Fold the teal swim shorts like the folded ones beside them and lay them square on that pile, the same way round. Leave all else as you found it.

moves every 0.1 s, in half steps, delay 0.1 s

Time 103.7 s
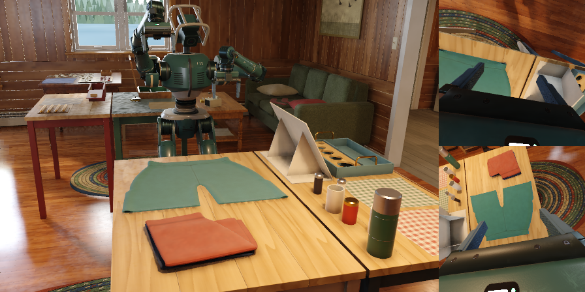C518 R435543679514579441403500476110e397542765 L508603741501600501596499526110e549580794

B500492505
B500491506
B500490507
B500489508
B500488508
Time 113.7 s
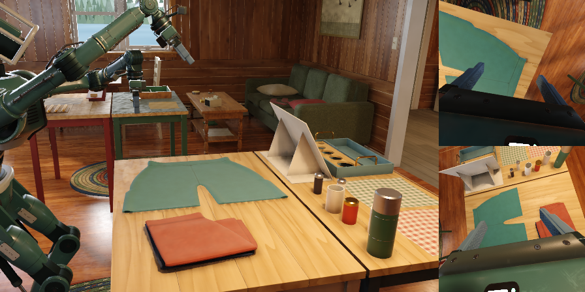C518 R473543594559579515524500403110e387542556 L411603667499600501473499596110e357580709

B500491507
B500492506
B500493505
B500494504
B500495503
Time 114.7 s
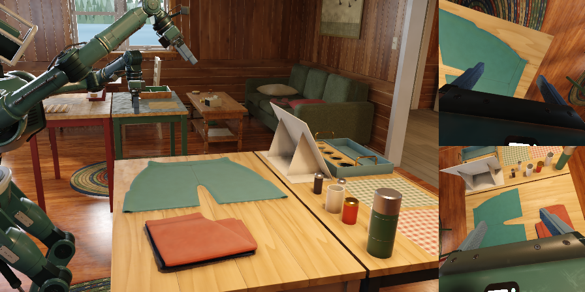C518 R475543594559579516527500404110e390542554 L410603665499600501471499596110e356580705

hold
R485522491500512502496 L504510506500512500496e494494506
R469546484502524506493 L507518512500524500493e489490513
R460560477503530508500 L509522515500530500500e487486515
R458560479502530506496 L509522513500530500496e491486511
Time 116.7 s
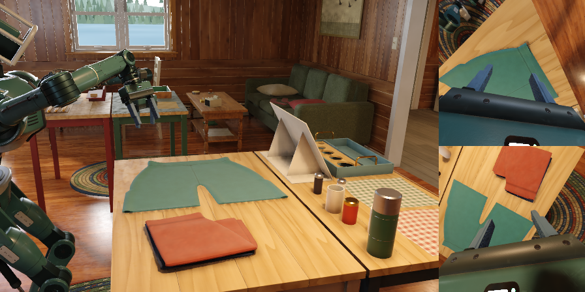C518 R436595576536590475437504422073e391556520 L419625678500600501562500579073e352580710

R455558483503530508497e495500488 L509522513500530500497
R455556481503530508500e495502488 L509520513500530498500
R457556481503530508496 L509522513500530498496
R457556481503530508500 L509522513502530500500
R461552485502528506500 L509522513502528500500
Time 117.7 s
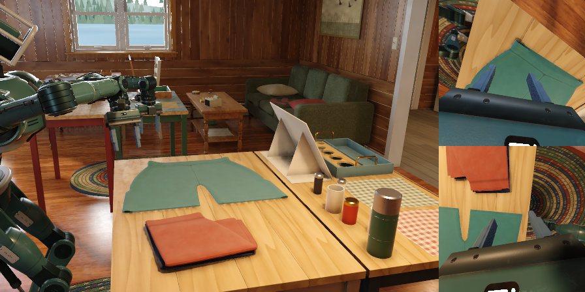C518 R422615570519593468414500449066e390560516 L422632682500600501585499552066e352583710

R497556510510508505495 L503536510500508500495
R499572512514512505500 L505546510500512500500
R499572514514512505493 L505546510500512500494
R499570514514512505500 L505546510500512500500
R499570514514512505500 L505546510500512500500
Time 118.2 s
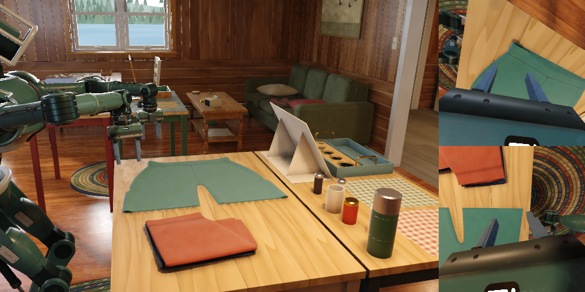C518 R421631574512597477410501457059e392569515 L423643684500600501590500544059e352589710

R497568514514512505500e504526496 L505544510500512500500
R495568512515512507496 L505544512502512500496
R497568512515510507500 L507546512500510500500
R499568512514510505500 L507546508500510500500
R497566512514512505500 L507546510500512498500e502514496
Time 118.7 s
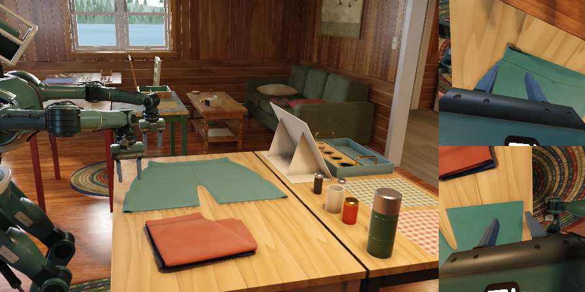C518 R421649577505599489406500467055e394577514 L424655687500600501594500535055e352594709

R495566512514512505495 L505544510500512498495
R497568512514512505500 L505544512500512500500
R501564512514510505500 L505542510500512500500
R502540506510506503500 L505526508
R500514502 L500510504
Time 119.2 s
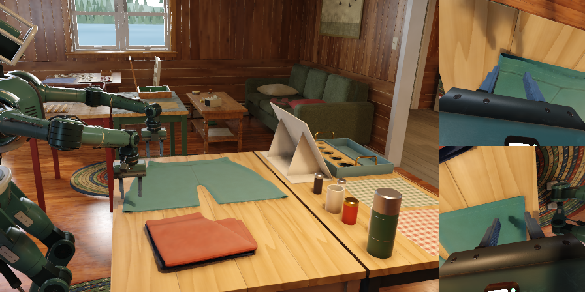C518 R420665580499600500403499476050e394585514 L426665689500600501597499525050e353598708

L500500500
hold
hold
R500504500 L500504500
R500508500 L500508498
R502512500 L500512498
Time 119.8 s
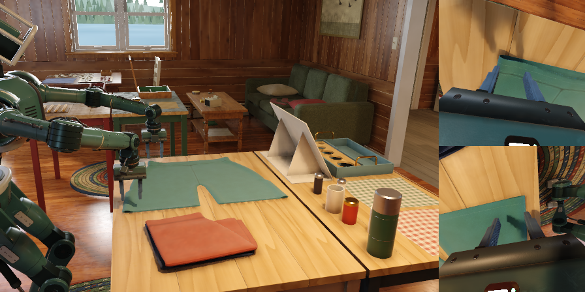C518 R420666580499600500403500476050e394586514 L426666689501600501597499525050e353599707

R502512500 L500512500
R502512500500502500500 L500512500
R502512500 L500512500
R502512500 L500512498
R502512500 L500512498
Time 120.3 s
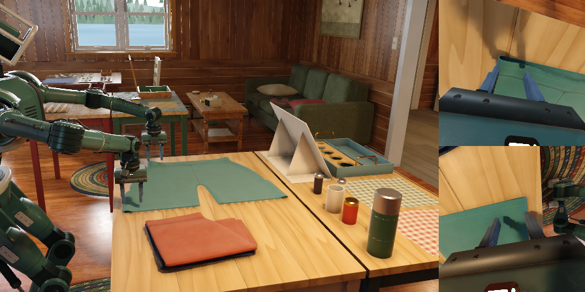C518 R421669580499600500403499477050e394587514 L426669689501600501597499526050e353600707

R500512498 L500512498
R500512498 L502512500
R500512500 L502512498
R502512500 L502512498
R500512500 L500510500
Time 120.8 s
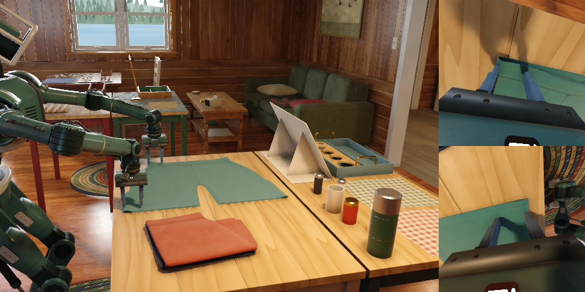C518 R421672580499600500403500477050e394589515 L426672688501600501597499525050e353602706

R500512500 L500510502
R500512500 L500512502
R500512500498500498500 L500514500
R502512500 L500512500
R500500500500500500500 L500500500
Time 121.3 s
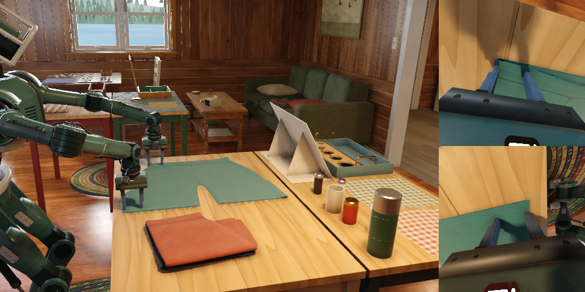C518 R421674580501600500403500477050e394590516 L426674689501600501597499525050e353603705

hold
hold
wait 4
R500502500 L500504500
R500504500
R500506500 L500506500
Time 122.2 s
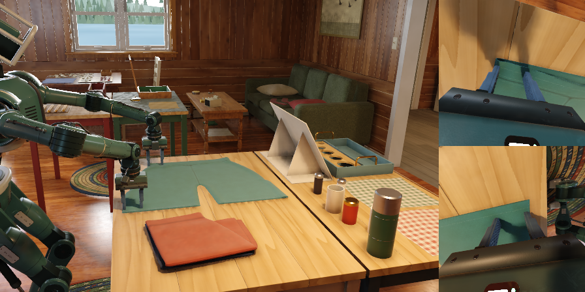C518 R421674580500600500403500477050e394590516 L426674689501600501597499525050e353603705

hold
R500506500 L500506500
hold
L500508500
R500508500500500500496 L500508500500500502496
hold
R500506500
hold
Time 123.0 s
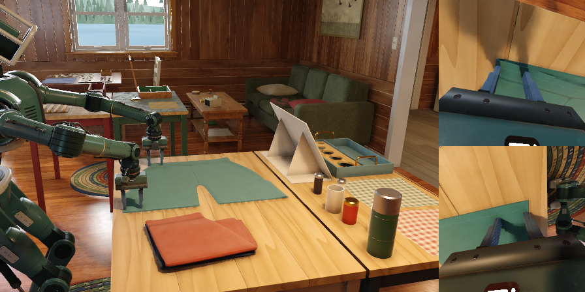C518 R421674580500600500403500477046e394590516 L426674689501600501597499525046e354603705

R500506498500500502495 L498508500500500500495
hold
hold
R500508498498500500500
R500508498498500500496 L498506500500500502496
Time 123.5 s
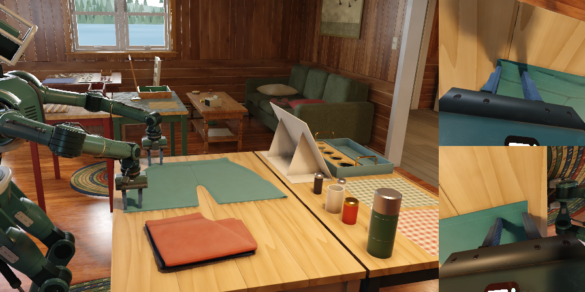C518 R421674580500600500403500477041e394590516 L426674689501600501597499525041e353603705

L500508500
R500506498500500502495 L500508502500500502495
hold
R500508498500500500495 L498508502500500500495
hold
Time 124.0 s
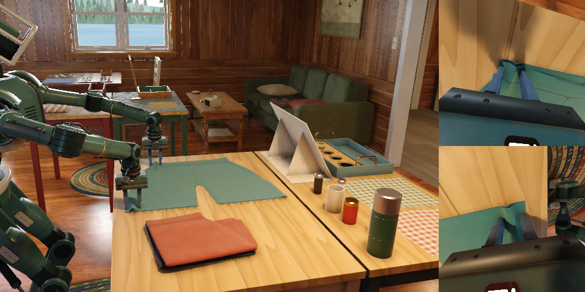C518 R421674580500600500403500477029e394590516 L426674689501600501597499525029e353603705

R498506498498500500496 L498508502500500502495
hold
R498508498498502502495 L498508502500500502496
hold
R500508498500500502495 L498508502500500500495
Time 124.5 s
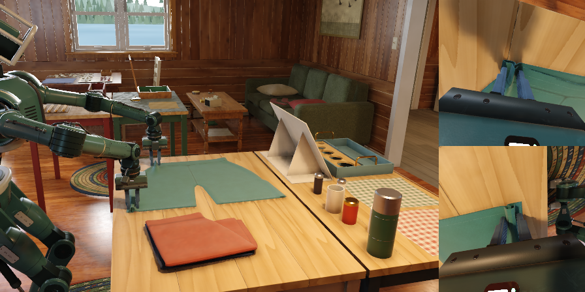C518 R421674580500600500403500477021e394590516 L426674689501600500597499525021e353603705

hold
R498508498500500500495 L498508502502500502495
hold
R498506498498500502495 L500508502500500502496
hold
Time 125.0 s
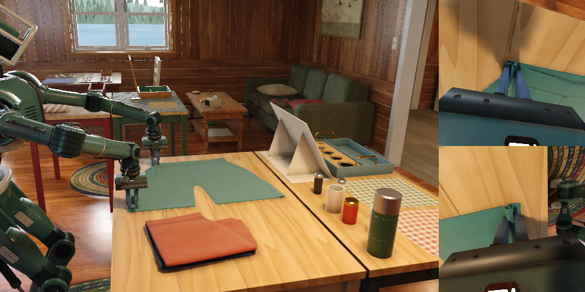C518 R421674580501600500403501477012e394590516 L426674688501600501597499525010e353603705

R500508498 L498508502500500500497
hold
hold
R498508498500500500490
L498510502500498502497
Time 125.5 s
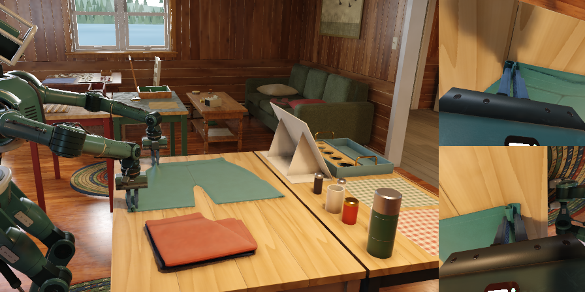C518 R421674580500600500403501477010e394590516 L426674688501600500597499525007e353603705

R498508498498500502496
R498506498498500502495 L498508502
R498508498498500502494
hold
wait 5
R492492495 L490502501502502502500
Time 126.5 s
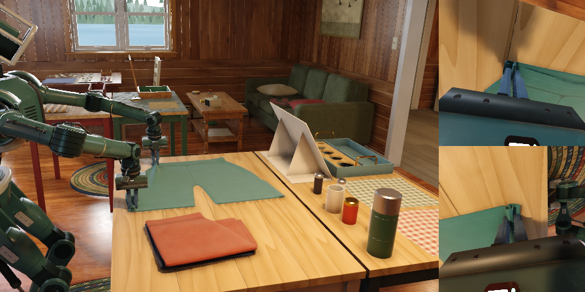C518 R421674580500600500403500477010e394590516 L426674688501600500597499525006e353603705

R483478493 L482494499
R479466493 L476486498
R476462494 L474482496
R476462494 L474484494
R474464494 L472488494
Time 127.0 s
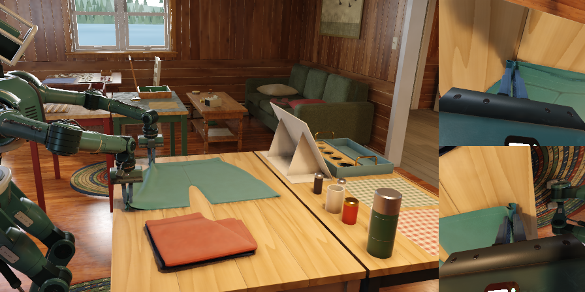C518 R416666578500600500403500477008e392587511 L421671687501600501597499525006e349601710

R474464494 L470488494
R474464494 L468488494
R476466494 L468488494
R476466494 L466490494
R476466496 L465488492
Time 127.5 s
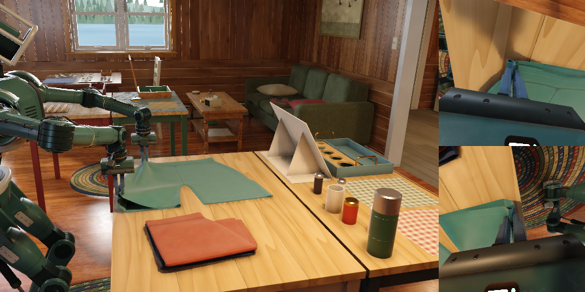C518 R409657577500600500403500477008e390583507 L412668686501600501597499525006e344600716

R476466496 L463488491
R478468496 L463488493500500502500
R477468494 L461490493
R478470496 L463490491e481488517
R478472496 L463488491
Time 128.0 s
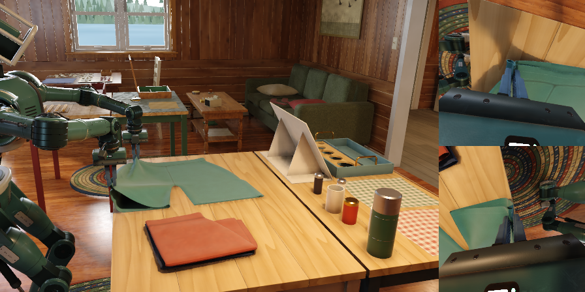C518 R403649576500600500403500477008e387580503 L403665683500600501597500525006e338599721

R478472496 L465488492
R476474494e489482487 L465488492
R476478494 L465488492
R476480494 L467488492
R477480494 L470490494
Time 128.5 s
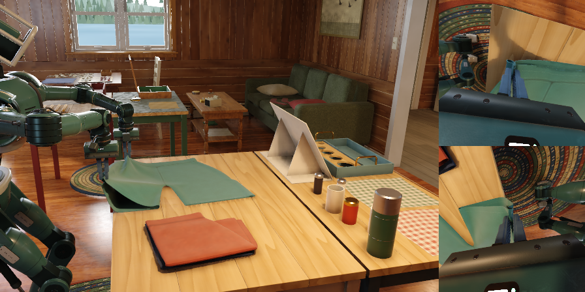C518 R397642574500600500403500477008e385577501 L394662681500600501597500525006e333597725

R479482493 L472492494
R479484493 L472494494
R480484495 L472494494
R482486495 L474494496
R484488497 L476494496
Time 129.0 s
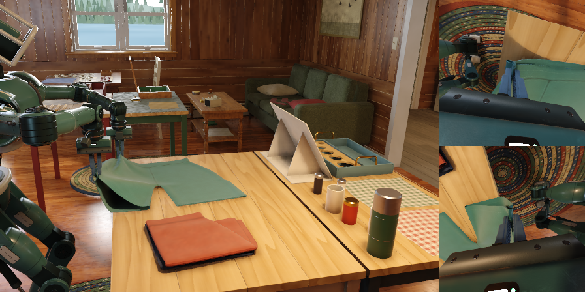C518 R392638573500600500403500477008e383576498 L387660679500600501597500525006e329597728

R486492497 L480496495
R488494497 L484496495
R492496499 L490498497
hold
hold
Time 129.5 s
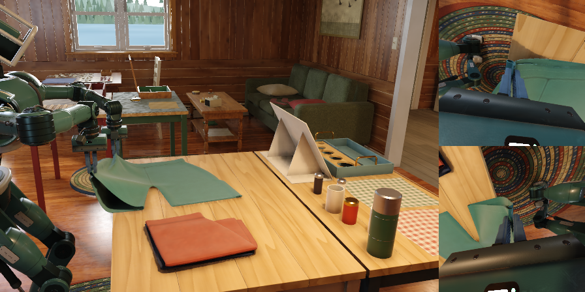C518 R389637572500600499403499477008e382575498 L383659679500600501597500525006e327596728

hold
hold
R522490504 L506494502
R545480511 L512490503500498500500
R557476514502498500500 L516488505
R559474514 L516488505500498500500
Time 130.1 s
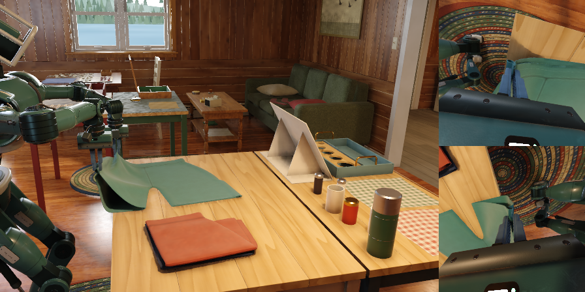C518 R397634574499600500403499476008e384574500 L385658679500600501597500526006e328596728

R557474514500498500500 L516486505500498498500
R557474514 L516484505
R555476514500498500500e516482525 L516486505500498500500
R557478514 L516486505500498500500
R557478516500498498500 L514486505
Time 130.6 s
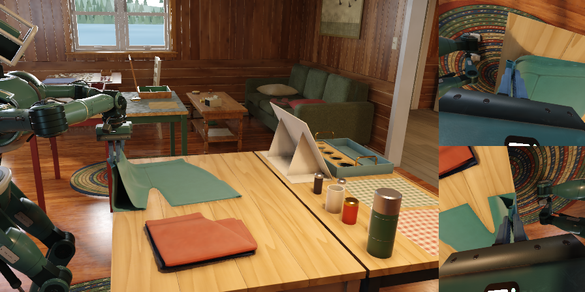C518 R411627578499600500403499475008e388571507 L389654680500600501596500527006e330594727

R557478514500498498500 L514486505500498500500
R555476514 L514486503500498500500
R551478512500498500500 L514488503500498500500
R533486508
hold
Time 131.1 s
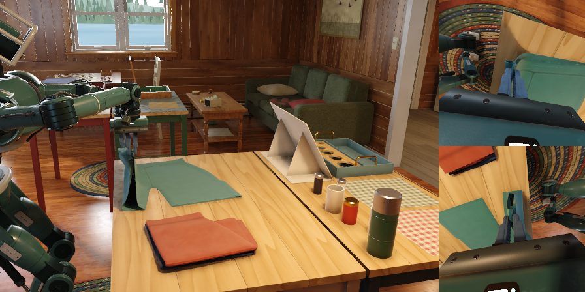C518 R424622582499600500404499473008e392569514 L393651681500600500596500529006e332593726

hold
hold
hold
B505500500
B516501500
